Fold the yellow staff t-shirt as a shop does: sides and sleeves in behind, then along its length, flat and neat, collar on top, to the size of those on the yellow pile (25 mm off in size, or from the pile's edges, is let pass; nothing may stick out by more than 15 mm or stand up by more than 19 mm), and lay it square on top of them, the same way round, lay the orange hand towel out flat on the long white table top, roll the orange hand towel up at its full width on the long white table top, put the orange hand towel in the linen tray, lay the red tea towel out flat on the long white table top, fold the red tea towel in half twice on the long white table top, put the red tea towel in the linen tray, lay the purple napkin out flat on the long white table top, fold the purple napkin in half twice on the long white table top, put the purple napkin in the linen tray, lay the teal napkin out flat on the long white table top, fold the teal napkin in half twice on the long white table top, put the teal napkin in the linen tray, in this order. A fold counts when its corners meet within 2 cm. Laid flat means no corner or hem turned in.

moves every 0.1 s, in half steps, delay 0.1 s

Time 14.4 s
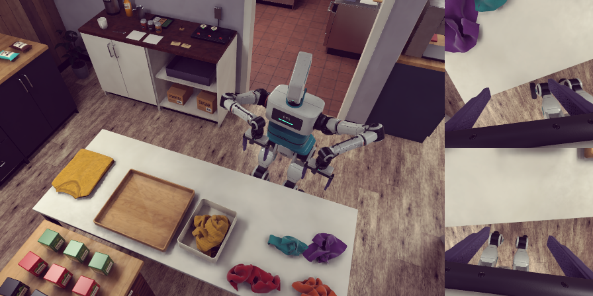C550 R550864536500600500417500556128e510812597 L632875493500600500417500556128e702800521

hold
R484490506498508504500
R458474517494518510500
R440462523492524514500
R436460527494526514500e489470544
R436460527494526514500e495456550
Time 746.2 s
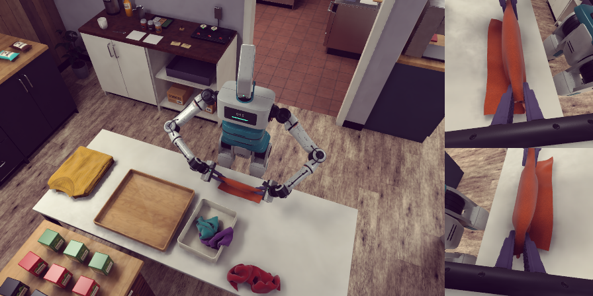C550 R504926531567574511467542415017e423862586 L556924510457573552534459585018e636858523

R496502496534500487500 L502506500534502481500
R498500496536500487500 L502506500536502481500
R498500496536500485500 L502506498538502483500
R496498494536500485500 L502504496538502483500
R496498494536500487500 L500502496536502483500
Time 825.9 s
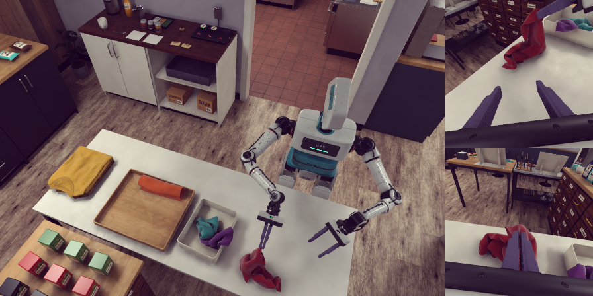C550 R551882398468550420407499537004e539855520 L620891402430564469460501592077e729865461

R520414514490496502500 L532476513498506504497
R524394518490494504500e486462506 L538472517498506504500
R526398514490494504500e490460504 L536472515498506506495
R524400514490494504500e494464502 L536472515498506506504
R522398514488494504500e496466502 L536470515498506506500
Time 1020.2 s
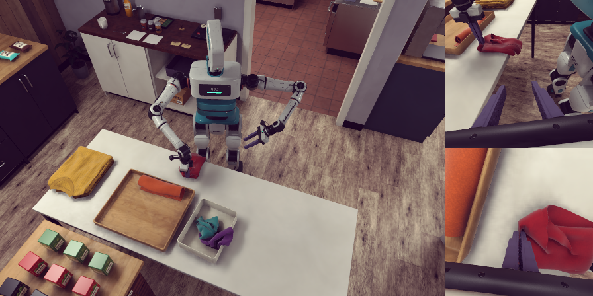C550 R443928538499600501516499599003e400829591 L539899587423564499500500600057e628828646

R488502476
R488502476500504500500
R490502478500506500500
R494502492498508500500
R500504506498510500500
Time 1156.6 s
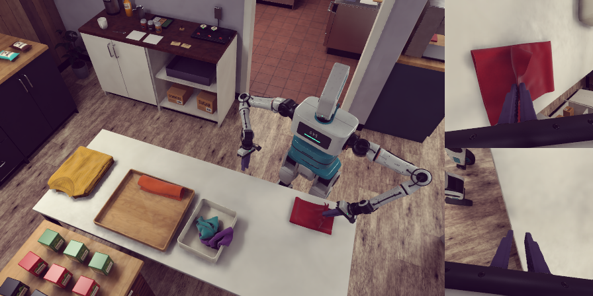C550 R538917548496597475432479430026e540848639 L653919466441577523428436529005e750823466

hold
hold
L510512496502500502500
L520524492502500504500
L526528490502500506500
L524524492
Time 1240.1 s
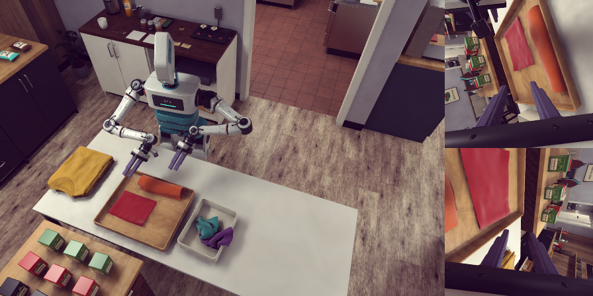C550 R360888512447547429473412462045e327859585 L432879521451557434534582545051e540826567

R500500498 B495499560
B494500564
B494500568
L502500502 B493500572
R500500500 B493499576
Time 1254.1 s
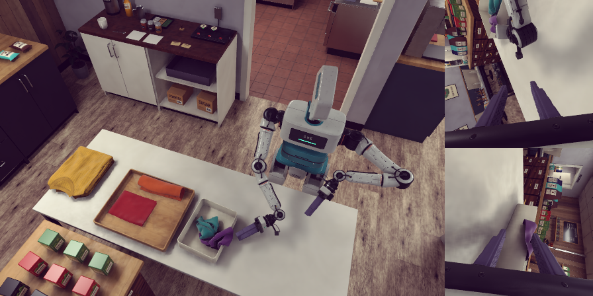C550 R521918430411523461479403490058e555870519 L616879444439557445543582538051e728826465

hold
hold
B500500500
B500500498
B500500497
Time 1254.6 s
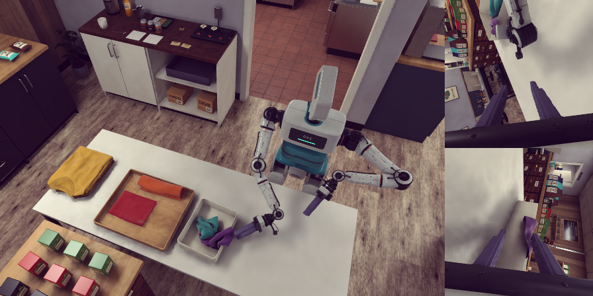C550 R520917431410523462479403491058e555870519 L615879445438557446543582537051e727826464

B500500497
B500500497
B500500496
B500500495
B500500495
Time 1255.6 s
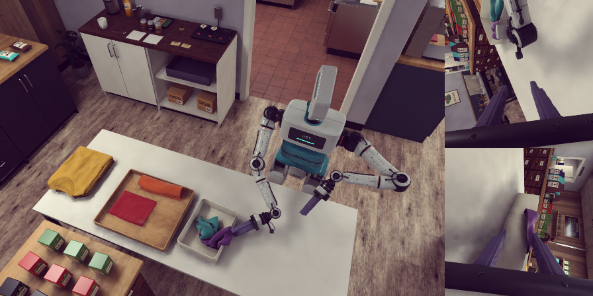C550 R515918435409523465479403491058e553870522 L610879445436557448544582536051e723826461

B500500492
B500500492
B500500492
B500500492
B500500492
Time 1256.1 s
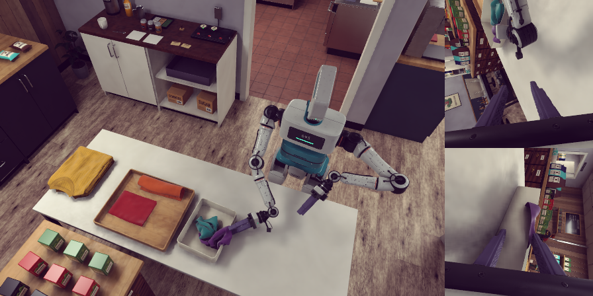C550 R511918439408523468479403492058e552870525 L607879446435557450545582534051e720826459

B500500491
B500500491
B500500491
B500500491
B500500491
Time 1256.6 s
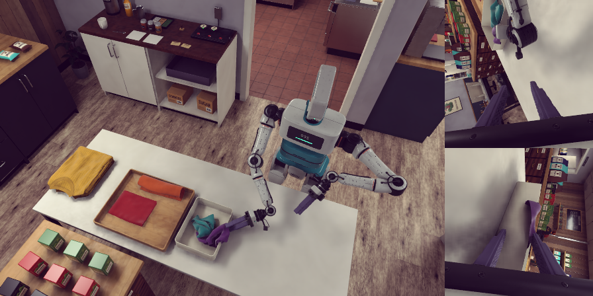C550 R507918443407523471478403493058e551870528 L602879447433557453547582533051e716826456

B500500492
B500500492
B500500491
B500500491
B500500492
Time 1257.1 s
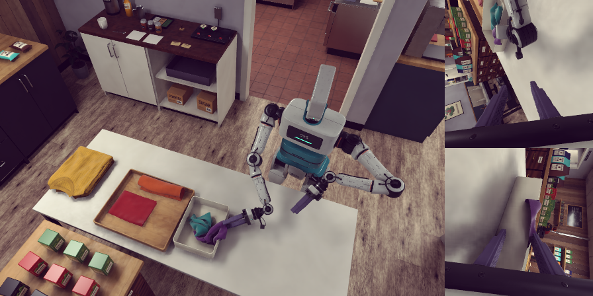C550 R502918448406523474478403494058e549870531 L599879448431557455548582531051e713826453

B500500493
B500500493
B500500492
B500500492
B500500493
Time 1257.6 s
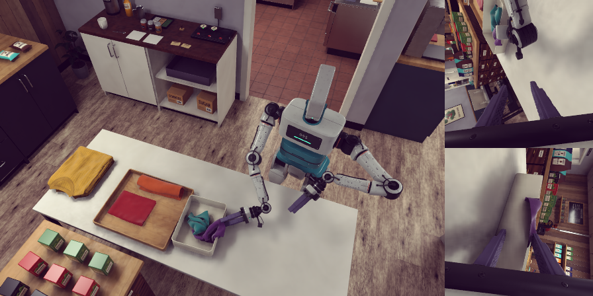C550 R499918451405523477478403494058e549870533 L595879450430557457549582530051e709826451

B500500494
B500500495
B500500495
B500500495
B500500496
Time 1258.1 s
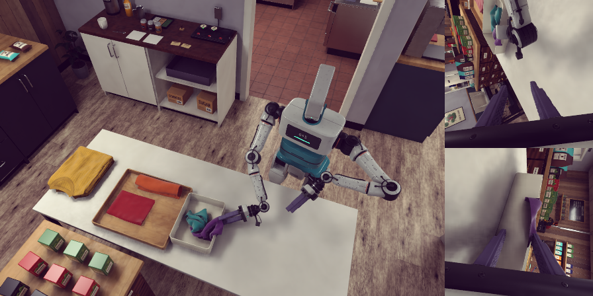C550 R497917454405523479478403495058e548870535 L593879450429557458549582529051e707826449

B500500497
B500500497
R496500502 B500500497
hold
B500500499
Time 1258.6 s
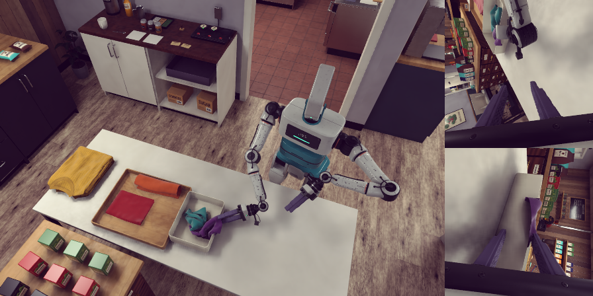C550 R496917456405523480478403495058e547870536 L592879451429557459549582528051e706826449

hold
B500500499
B500500497
B500500495
B500500493
B500500490
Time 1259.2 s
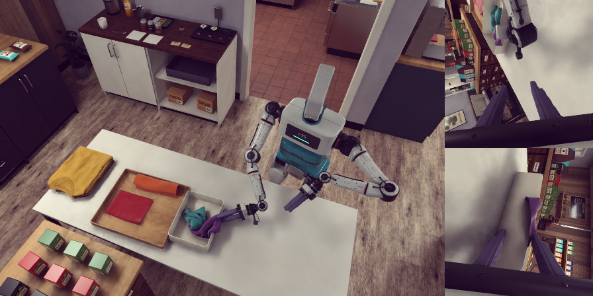C550 R494917458404523481478403495058e547870537 L590879451428557460550582528051e704826448

B500500488
B500500486
B500500485
B500500484
B500500484
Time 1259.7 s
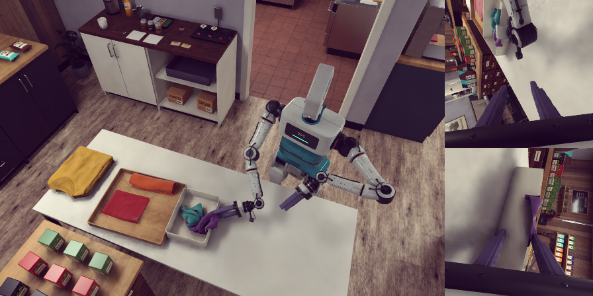C550 R489917466404523486477403496058e546870542 L584879454426557464551582525051e698826444

B500500484
B500500484
B500500485
B500500486
B500500488
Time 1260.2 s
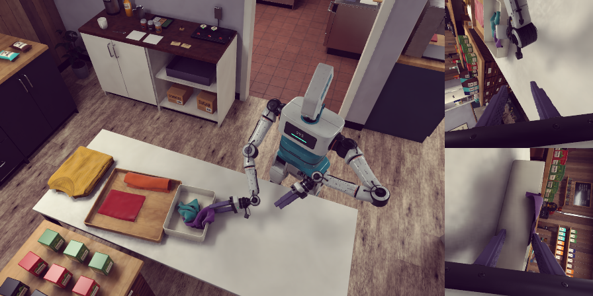C550 R483917475403523492477403498058e544870547 L577879457424557468553582522051e690826441

B500500490
B500500492
B500500495
hold
B500500499
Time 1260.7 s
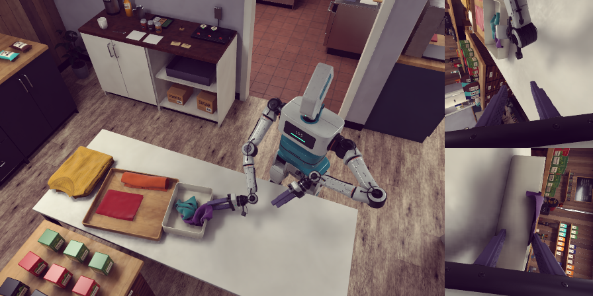C550 R480917478403523495477403498058e544870550 L574879459423557470553582520051e687826439

B500500497
B500500494
B500500491
B500500489
B500500487
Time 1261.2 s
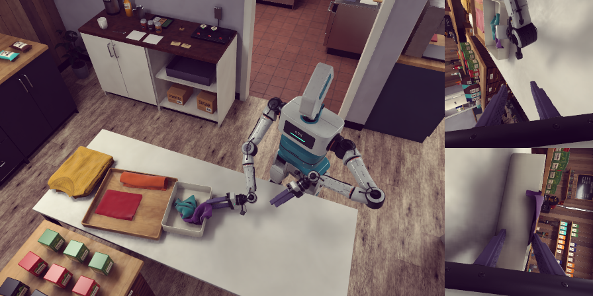C550 R478917482403523497477403499058e543870552 L572879460423557472554582519051e684826438

B500500486
B500500484
B500500484
B500500484
B500500484
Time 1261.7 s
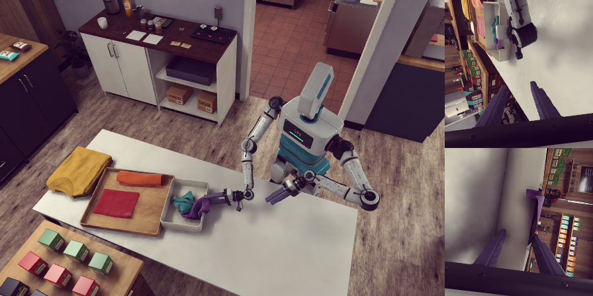C550 R474917492403523503477403500058e543870557 L566879464421557477555582516051e676826435

B500500484
B500500486
B500500488
B500500490
B500500492
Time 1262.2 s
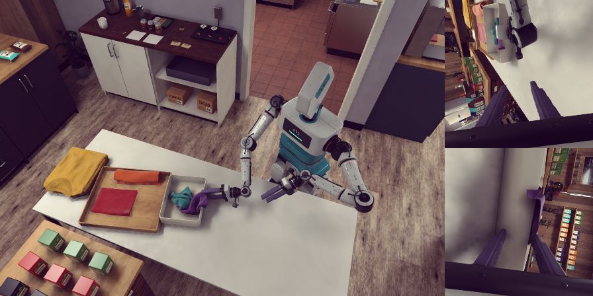C550 R470917500403523508477403501058e542870562 L561879468420557481555582513051e669826433

B500500495
hold
hold
R500500500500500500500
hold
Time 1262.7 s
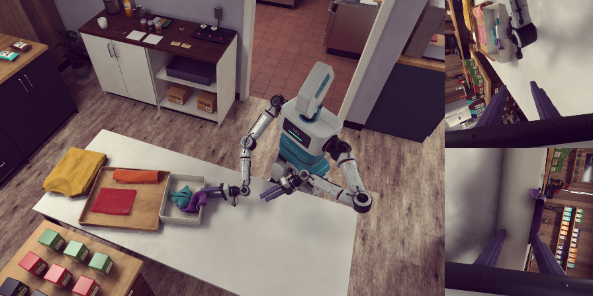C550 R470917502403523509477403502058e542870563 L560879469420557482556582513051e668826433

hold
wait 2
R500508498e500508500 L500508500e500508500
R500524498e500524500 L500524500e500524500
R500538500e500538500 L500538500e500538500
R500556500e506544498 L498548500e500546500
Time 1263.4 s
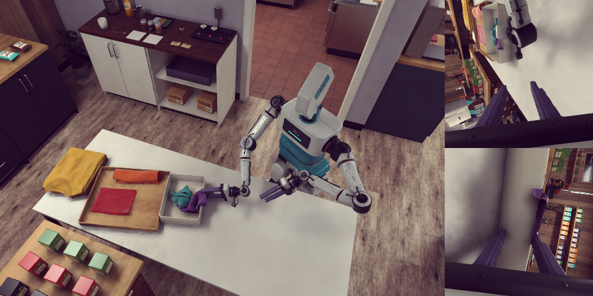C550 R470919502403522509478402502060e542874563 L560883469420557482556582512051e668831433

R500574500e510550498 L496552498e498546500
R500592502e510554500 L494552496e500546500
R500604502e508554502 L492550496e500544500
R492512496500500498500e492506504 L490496496e502498500
Re508484498 Le500472500
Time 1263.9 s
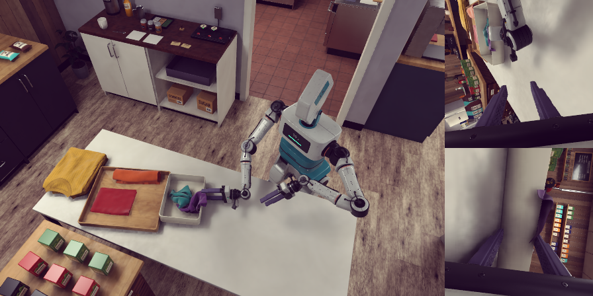C550 R470921501402515509485401503068e541881563 L561895470420557482555582512051e668840433

R492514498500500498500
R500516504500500498503
hold
R500518504500500496500 L496500498
hold
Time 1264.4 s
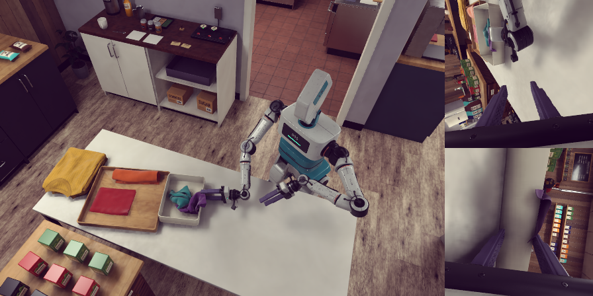C550 R469920500402515509485401502069e542879562 L560891469420557482556582513051e668838433

hold
hold
hold
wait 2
R502506504500500498491
R506498504500500498493
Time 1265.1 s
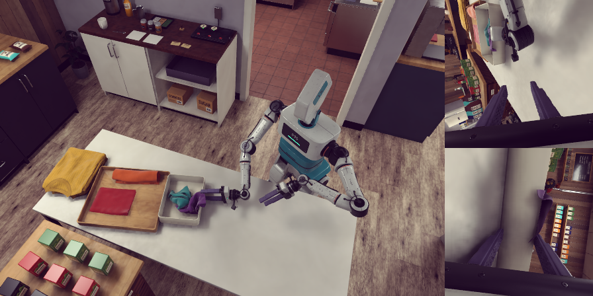C550 R469920500402515509485401502069e542879562 L560891469420557482556582513051e668838433

R510492502
R512484500
R524474496500500500504
R538468495
R544464495
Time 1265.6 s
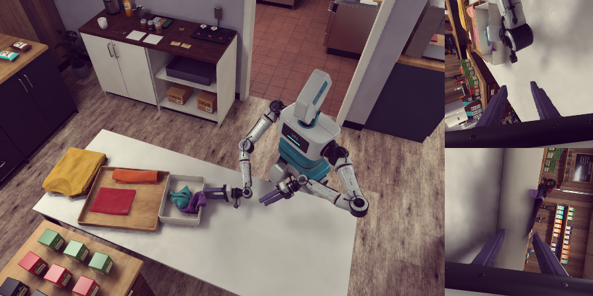C550 R475915500402516509484401502062e539878564 L560891469420557482556582513051e668838433

R538468497500502500500
R522480498
R508494498
hold
hold
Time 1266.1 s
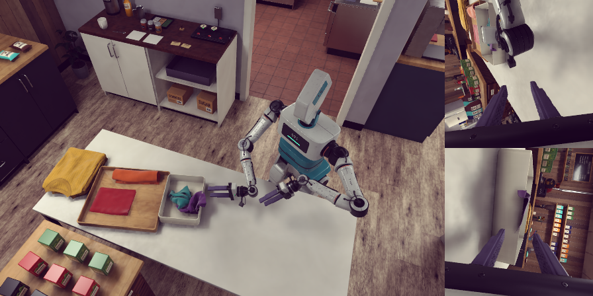C550 R480910499402517509484401502062e539878564 L560891469420557482556582513051e668838433

R500490506496498488503 L508490482500496502500
R500478510492494474496 L513478462500492502500
R500472510489494468500 L517472456498492502500
R500472510490494470494 L517474456498492504500
R500472510490494470504 L519474456498492504500
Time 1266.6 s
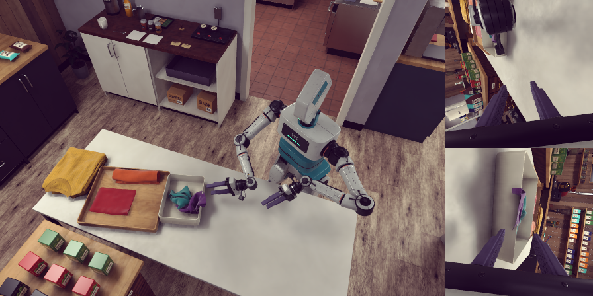C550 R481905502407538503463408508065e530874573 L563886460420555477553583515051e677836434

R500472512490494470490 L519472456498492504500
R502472512490496470489 L517474456500490504500
R502474512492496470488 L517476456500490502500
R496488514491494468500 L515478450498490502500
R490502518489494468494e479490542 L513482444498488502500
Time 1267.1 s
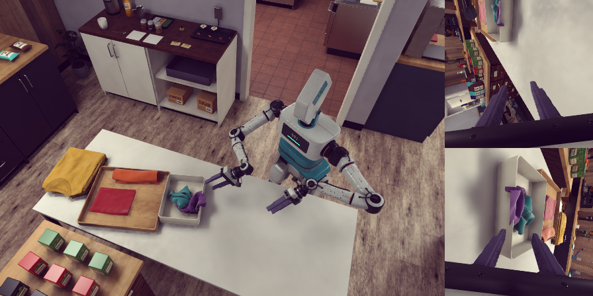C550 R481899505422563493437424513053e524870582 L568879447421552469549585519051e688835437

R486508520489494468500 L511484442498488500500
R486508518489494468500 L511484444500488500500
R488508518489494468500 L513484444500488502500
R488508520489492468500 L513482444498488502500
R488506522489492466500 L511484444498488502500
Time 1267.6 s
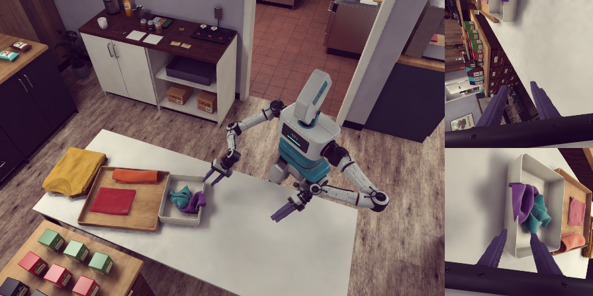C550 R478901510446582481416448515052e520869593 L571874432424551460546586523051e694835440

R488504522489494466497 L511484442500488500500
R490504520489494468507 L513486444500488500500
R490504520489494468500 L513484444498488502500
R488504520489494468500 L513484442498488502500
R488504520489494468500 L513484442500488500500
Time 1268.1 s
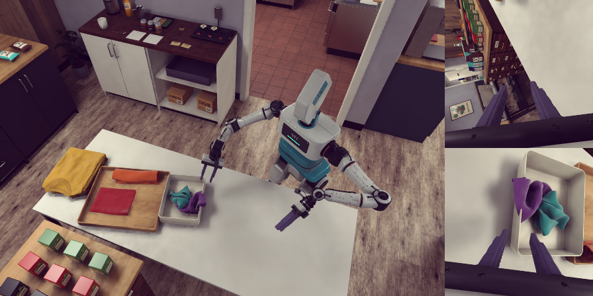C550 R475902516475592470403478513049e518868600 L574870416428550452542586528051e696835441

R490504520489494468500 L513484444500488500500
R490504518490494470500 L511484450498488502500
R494514506494496482500 L507490470
R498526492498500494503
R500534486 L500500498
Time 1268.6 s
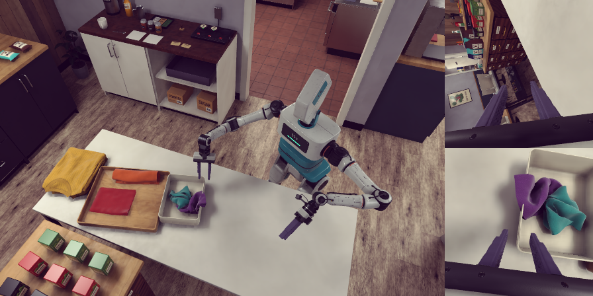C550 R473905518496593462401500510049e518867600 L577867406432550446539587530051e696835441

R498532486
R500520492500500502495
hold
hold
R500500500500500500505
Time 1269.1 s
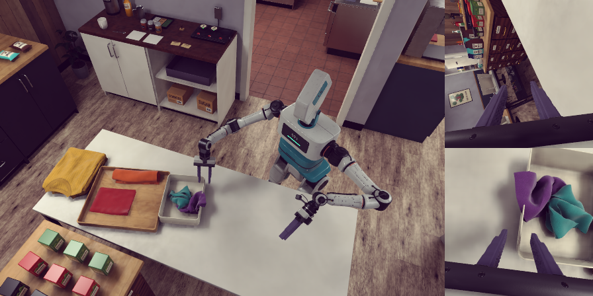C550 R473909517495593462401499510052e519869599 L576867406432549446539587530051e696835441

hold
hold
hold
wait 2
R498516494500500500496
R496532486500500500492
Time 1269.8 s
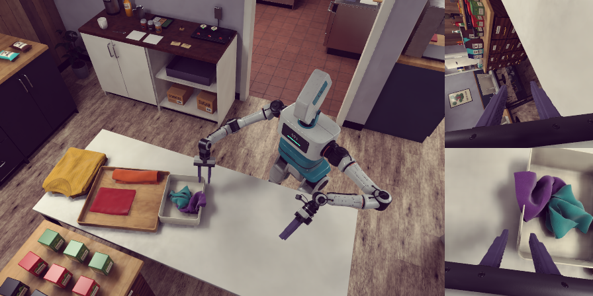C550 R473911516495593462401499510047e519869599 L576867406432549446539587530051e696835441

R496540484
R498536484
R500522490
hold
hold
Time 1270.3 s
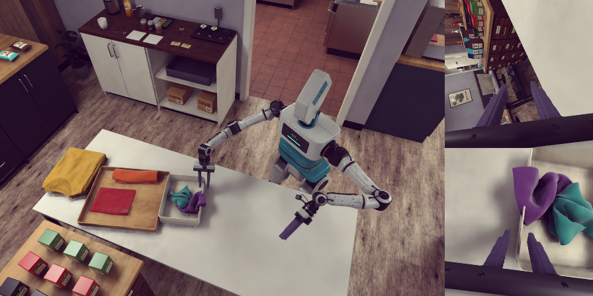C550 R472918513495593463401499510039e520871596 L576867406432549446539587530051e696835441

R500500502500500500487
hold
R500500500500500500487
hold
R500500500500500500488
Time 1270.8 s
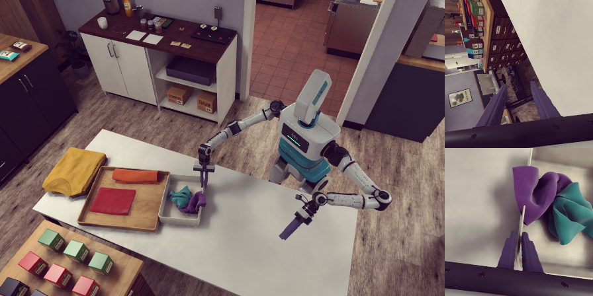C550 R472918513495593463401499510012e520871596 L576867406432549446539587530051e696835441

hold
hold
R498500500
R498498500
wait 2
R506498492
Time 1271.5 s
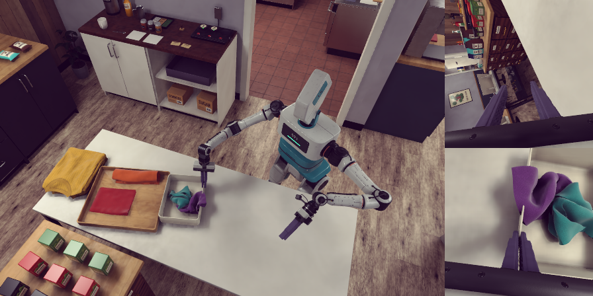C550 R472918513496593463401499510004e520871596 L576867406432549446539587530051e696835441

R512500484500502500500
R516500480500502500500
R516500482
R516500482500500500500
R516502480500502500500
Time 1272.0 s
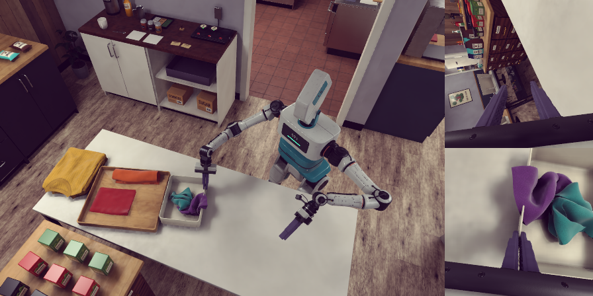C550 R475918509495593463401499512004e521871593 L576867406432549446539587530051e696835441

R521502470500504500500
R527502462500504500500
R531502459500504500500
R531502459500506500500
R531502459500506500500
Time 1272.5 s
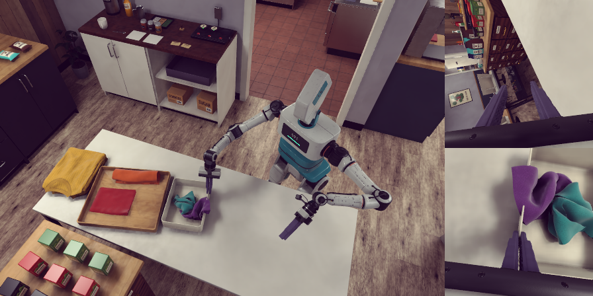C550 R482918500493593463401499517004e523873587 L576867406432549446539587530051e696835441

R531502459500504500500
R531502457500504500500
R531502457500506500500
R531502457500506500500
R529502460500506500500
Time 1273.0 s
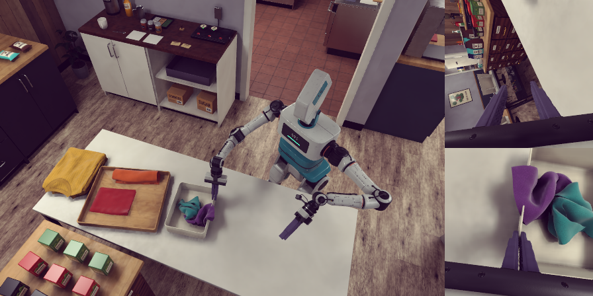C550 R490918488490593464403499524004e526873578 L576867406432549446539587530051e696835441

R529502460500504500500
R529500460500504500500
R529500460500506500500
R531500459500506500500
R531500459500506500500
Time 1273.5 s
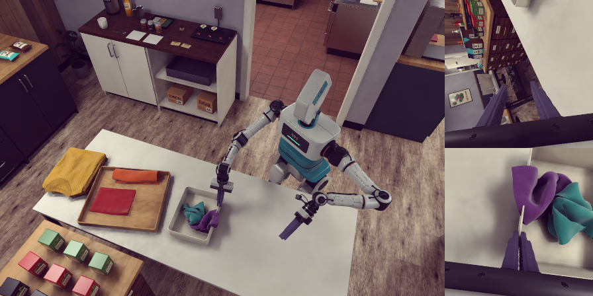C550 R498918477488593464405499530004e531872569 L576867406432549446539587530051e696835441

R531500459500506500500
R529500460500504500500e515486468
R531500459500504500500e517484468 Le500492500
R529500460500506500500
R531500459500506500500
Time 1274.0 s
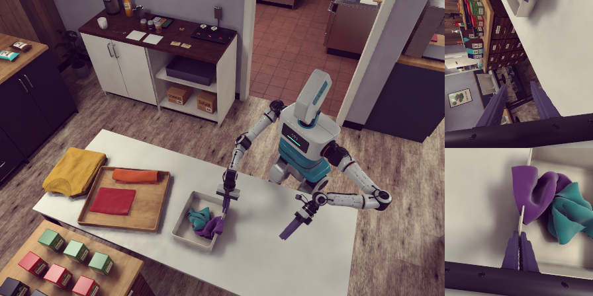C550 R507918466486593465407499536004e536868560 L576867406432549446539587530051e696834441

R531500459500506500500
R529500460500506500500
R523500470
R518500478500502500500
R514500482500502500500
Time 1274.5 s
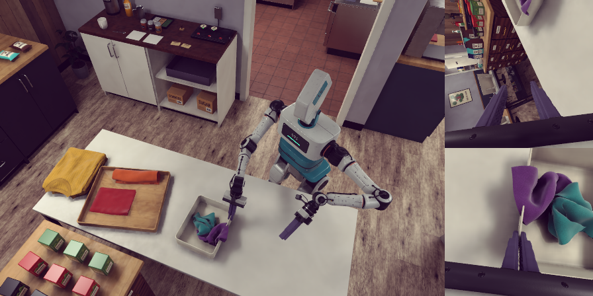C550 R514918456484593466409499541004e543864551 L577867406432549446539587530051e696834441

R514500482500502500500
R514500482500502500500
R514500482500502500500
R508498488
hold
